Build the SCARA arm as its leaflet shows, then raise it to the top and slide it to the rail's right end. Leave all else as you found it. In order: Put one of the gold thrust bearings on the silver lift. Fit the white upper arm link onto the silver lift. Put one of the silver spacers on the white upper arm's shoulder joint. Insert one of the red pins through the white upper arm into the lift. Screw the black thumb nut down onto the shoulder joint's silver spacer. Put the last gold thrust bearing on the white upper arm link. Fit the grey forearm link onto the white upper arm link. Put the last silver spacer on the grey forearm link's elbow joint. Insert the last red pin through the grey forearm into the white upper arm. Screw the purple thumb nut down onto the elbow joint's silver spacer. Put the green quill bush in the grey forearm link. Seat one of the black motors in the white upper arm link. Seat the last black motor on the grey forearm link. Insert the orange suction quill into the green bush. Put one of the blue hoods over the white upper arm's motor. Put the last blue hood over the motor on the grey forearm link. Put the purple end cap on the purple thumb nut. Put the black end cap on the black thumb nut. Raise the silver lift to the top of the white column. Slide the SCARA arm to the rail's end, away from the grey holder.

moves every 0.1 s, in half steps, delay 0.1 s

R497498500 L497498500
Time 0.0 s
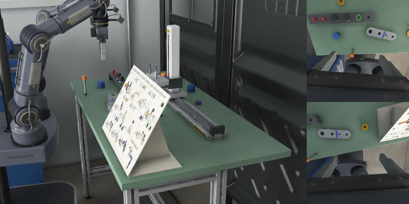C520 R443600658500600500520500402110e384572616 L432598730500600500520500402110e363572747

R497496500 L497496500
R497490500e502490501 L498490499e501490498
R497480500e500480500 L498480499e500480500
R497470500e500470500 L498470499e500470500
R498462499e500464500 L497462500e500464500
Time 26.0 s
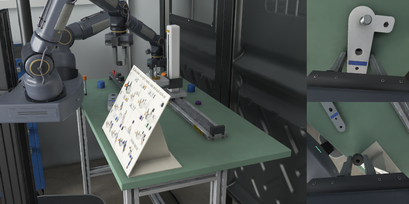C520 R463607650500600500595500468028e431514586 L503669792500600500584500554050e455568747

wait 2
L498496499
L497482497500504500500
L495466496500510500500
L492450491501522498500
L483442483500532500500
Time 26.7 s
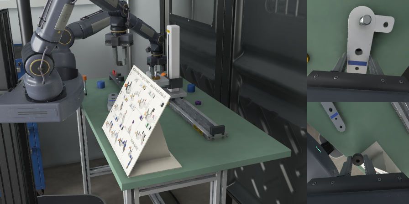C520 R463607650500600500595500468028e431514586 L503663791500600500588500547049e453563746

L474440476500538500500
L469444469500540500500
L465452464500538500500
L463456459502538501500
L463462457502540501500
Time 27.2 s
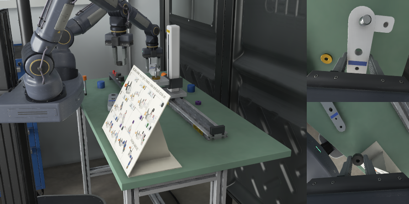C520 R463607650500600500595500468028e431514586 L495651783500600500599500514049e446545743

L463462457500540500500
L462464455499538502500
L463466454499538502500
L464468449500540500500
L465470451500538500500
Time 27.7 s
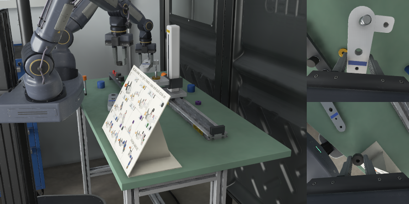C520 R463607650500600500595500468028e431514586 L486642772500600500598500478049e437531739

L465470448500538500500
L467470449500538500500
L468470448500538500500
L469472446500540500500
L469474446500538500500
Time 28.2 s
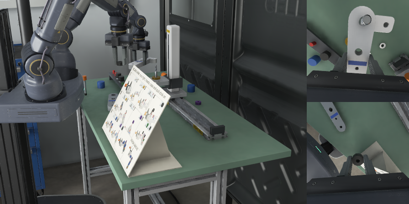C520 R463607650500600500595500468028e431514586 L478635759501600500584500446049e427521735

L471472445499538502500
L473472444499538502500
L478476445500538500500
L485484464500522500500
L493492486500508500500
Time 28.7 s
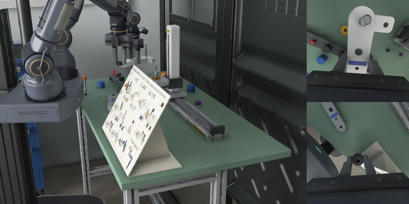C520 R463607649500600500595500468028e431514586 L472630746500600500563500422049e418516731

hold
hold
L492488475500514500500
L484478450500530500500
L481472438501540498500
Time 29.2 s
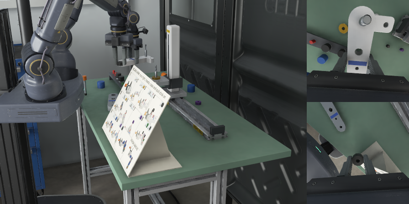C520 R463607650500600500595500468028e431514586 L471628741500600499554500416049e416514730

L484474438501540498500
L488476439500540500500
L491476438499538502500
L496474439500538500500
L500476438500538500500
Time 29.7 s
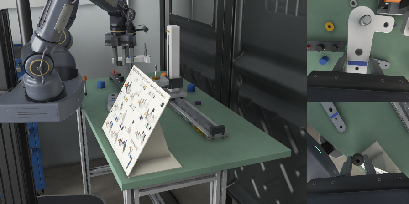C520 R463607649500600500595500468028e431514586 L468622725500600500521500402049e410511728

L505476437500540500500
L508476437500540500500
L511476439500540500500
L516478440500538500500
L520480441500538500500
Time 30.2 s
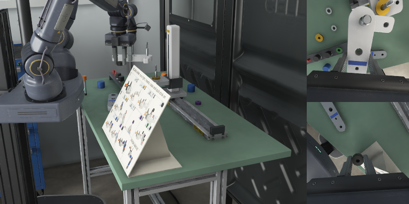C520 R463607649500600500595500468028e431514586 L471616710500600500485500401049e411510725

L526480441498538499500
L529480446498538499500
L532482446500540500500
L538484448500540500500
L541486451500538500500
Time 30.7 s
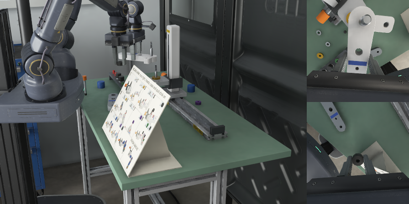C520 R463607649500600500595500468028e431514586 L480612695499600500451500413049e419512722

L544488453498538499500
L546490457498538499500
L547492461500540500500
L552494462501540498500
L555500465500540497500
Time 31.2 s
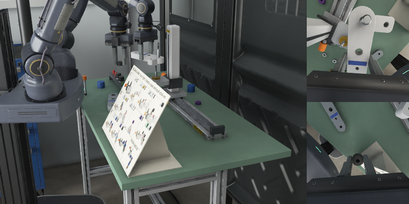C520 R463607649500600500595500468028e431514586 L492610685499600500424500435049e431517718

L555504468498538499500
L553512474500538500500
L550520477500538500500
L536526485500528497500
L519526492500516497500
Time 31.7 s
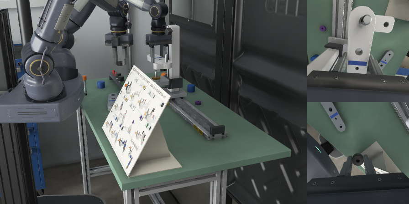C520 R463607649500600500595500468028e431514586 L506615678500600500407500464049e443525714

L507516498498508499500
hold
L498498499500500500500
hold
hold
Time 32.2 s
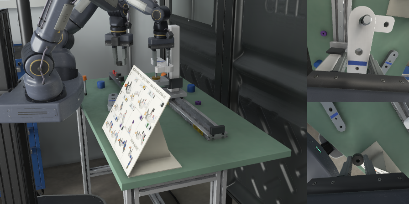C520 R463607649500600500595500468028e431514586 L507617678500600500406500466049e445526714

L496498502503500500500
L496500502504500501500
L494506501
L497516500
L497526500
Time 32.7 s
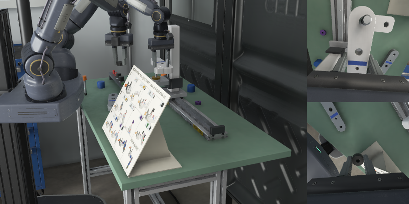C520 R463607649500600500595500468028e431514586 L507619678499600502406500466049e446527713

L497534500
L497538500e519518502
L498540499e519520502
L498538499e518518500
L498536499
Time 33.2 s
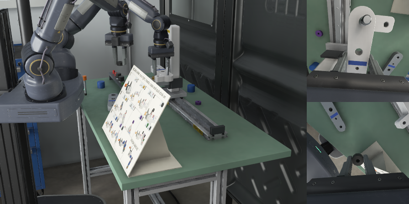C520 R463607649500600500595500468028e431514586 L507629678499600502406500466050e450531713

L498526499
L498518499
L498510499
hold
hold
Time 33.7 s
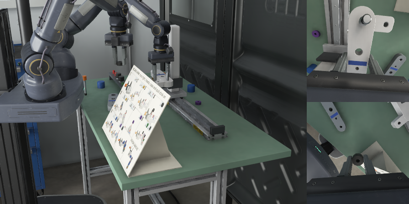C520 R462607649500600500595500468028e432514586 L507633678499600503406500466049e451532712

L498500499
L498496499496500499500
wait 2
L498498499
L498500499
L498502499
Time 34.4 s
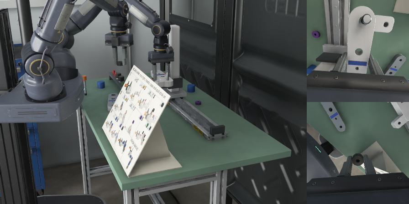C520 R463607649500600500595500468028e431514586 L507633678499600501406500466049e451532713

L498502499
L498500499
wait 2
L498500499498500499515
L498500499498500499510
hold
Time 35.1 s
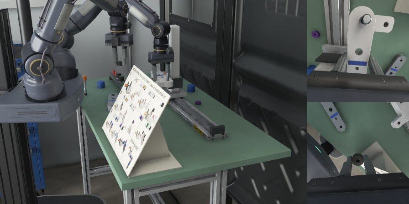C520 R463607649500600500595500468028e431514586 L507634678500600501406500466049e451533713

hold
hold
hold
L497490500
L497476500
L496450499
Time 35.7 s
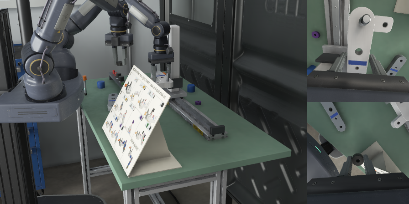C520 R463607649500600500595500468028e431514586 L507632678500600501406500466059e450532713

L489422501
L475410511500496500490
L457422524500486500500
L442450542500476500500
L431480565500468500500
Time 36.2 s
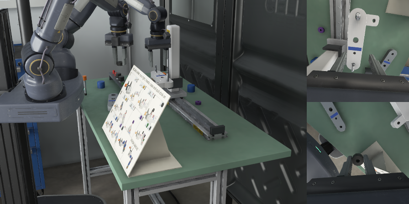C520 R463607649500600500595500468028e431514586 L499614683500600501409500458049e437521718

L431508583502464501500
L442526592502462501500
L458540595500462500500
L465548598500460500500
L474552598500460500500
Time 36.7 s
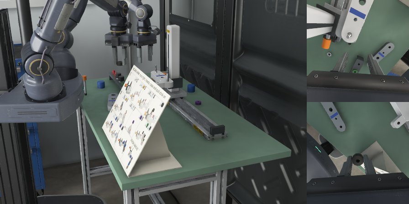C520 R463607649500600500595500468028e432514586 L486620704500600501426500433049e425516726

L482558597500460500500
L489562592500462500500
L493566590500462500500
L497570588500462500500
L502576582501462498500
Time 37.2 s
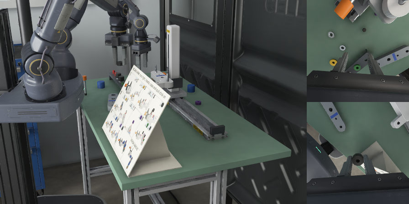C520 R463607649500600500595500468028e432514586 L483636729499600500455500411049e430522733

L504584571501462498500
L505586553501466498500
L503576534500476500500
L502558517500488500500
L499532504501496498500
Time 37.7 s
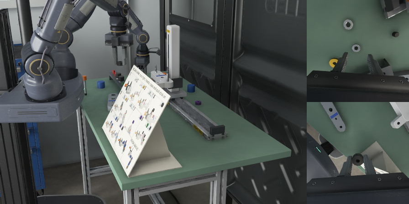C520 R463607650500600500595500468028e431514586 L484657743499600500481500402049e441535739

hold
hold
hold
hold
L500506500
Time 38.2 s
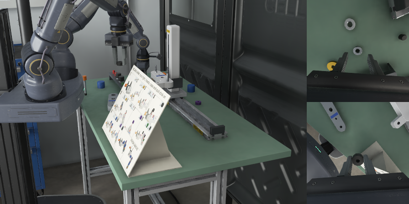C520 R463607649500600500595500468028e431514586 L484660744500600500482500402049e442536739

L500516500
L500532500
L501538498
L501534498
L498522499
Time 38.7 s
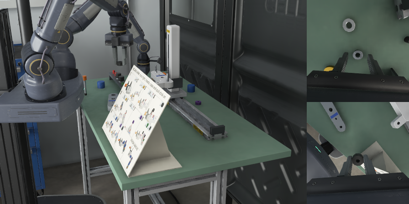C520 R463607650500600500595500468028e431514586 L485668744500600500482500402049e446541739

L497510500
hold
L498498499
L498498496498500499466
hold
L498498499
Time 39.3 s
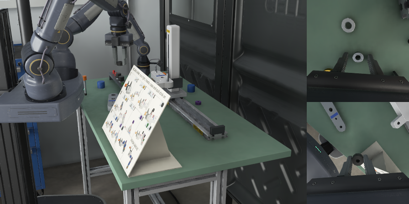C520 R463607649500600500595500468028e431514586 L485669744500600500482500402049e446542740

hold
hold
hold
hold
hold
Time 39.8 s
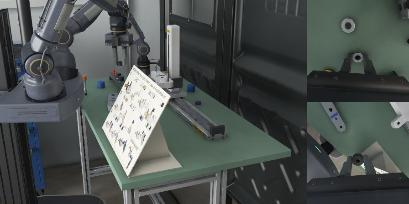C520 R463607650500600500595500468028e431514586 L485669744500600500482500402026e446542740

L498496499
L498484499
L497466497
L498436490
L498414483
L500402469
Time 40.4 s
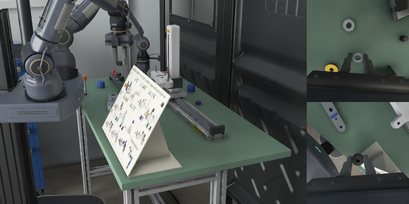C520 R463607650500600500595500468028e432514586 L485655742501600500482500402026e440534738

L502400457
L503402443
L505410434
L509416427
L512422422
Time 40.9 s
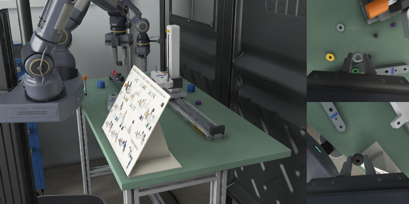C520 R463607649500600500595500468028e432514586 L487631726500600500482500402026e430520729

L518426416
L521432411
L527442411
L538450410
L545468418
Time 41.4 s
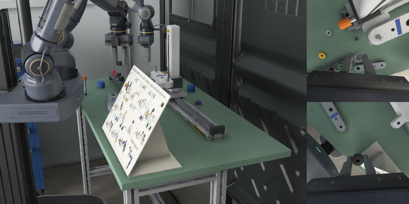C520 R463607649500600500595500468028e432514586 L493617705500600500482500402026e429516721

L546486429
L533506454
L520516475e529518493
L506514492
hold
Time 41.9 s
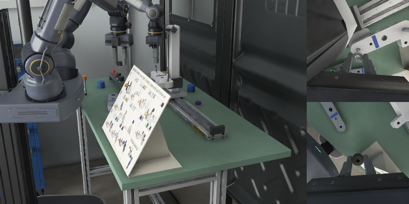C520 R463607649500600500595500468028e431514586 L501618694500600500482500402026e437520716

hold
hold
L497502500
L494508501
L494512501
L497514500
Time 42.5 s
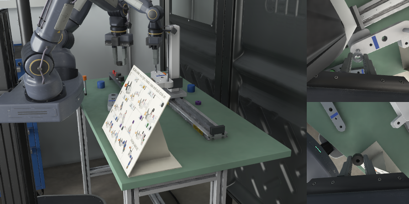C520 R463607649500600500595500468028e431514586 L501619695500600500482500402026e437520716

L498520499
L498526499
L497530500
L497528500
L497522500
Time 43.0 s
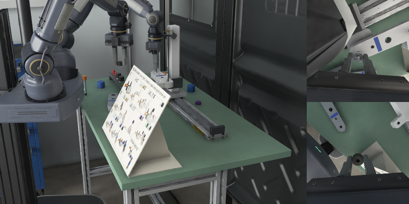C520 R463607649500600500595500468028e431514586 L501626695500600500482500402026e440523716

L498514499
L498506499
hold
hold
hold
L497498500502500501514
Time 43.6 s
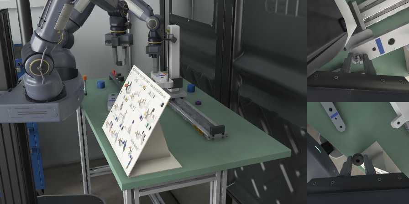C520 R463607649500600500595500468028e431514586 L501628695500600500482500402026e441523716

L497498500502500501511
hold
hold
hold
hold
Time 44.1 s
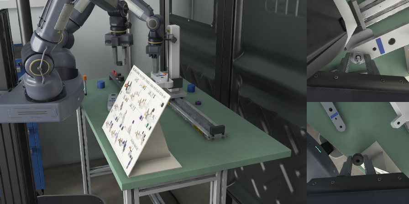C520 R463607649500600500595500468028e431514586 L501628695500600500482500402037e441523715

L498492499
L498480499
L498460499
L497440500
L487438510
L472452524
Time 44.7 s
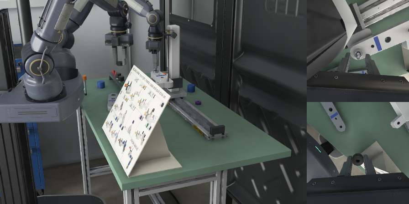C520 R463607649500600500595500468028e431514586 L501619695500600500482500402037e436519716

L455476546500500500503
L441496565
L432512579
L431520583
L434524583500500500495
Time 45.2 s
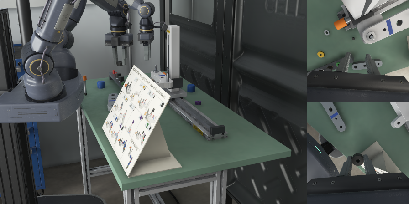C520 R463607649500600500595500468028e432514586 L487617710500600500482500402040e422514724

L437524580
L437526583
L438528584502500501505
L441528584
L441530587
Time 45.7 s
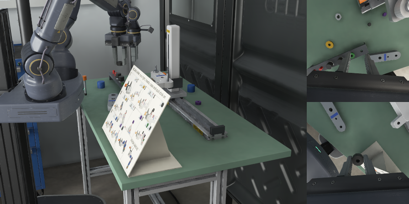C520 R463607649500600500595500468028e432514586 L471624732500600500482500402035e412513731

L444530586
L443530588500500500500
L447528586
L447530589
L449532587
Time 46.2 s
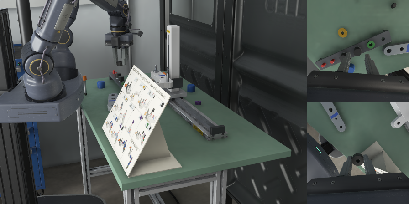C520 R463607649500600500595500468028e432514586 L457632755500600500482500402035e409515736

L447534589
L452534583
L458536579
L466534563
L477528541
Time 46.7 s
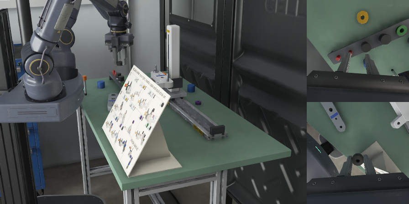C520 R463607650500600500595500468028e432514586 L445642777500600500482499402035e411521746

L488516518
L495506503
hold
hold
hold
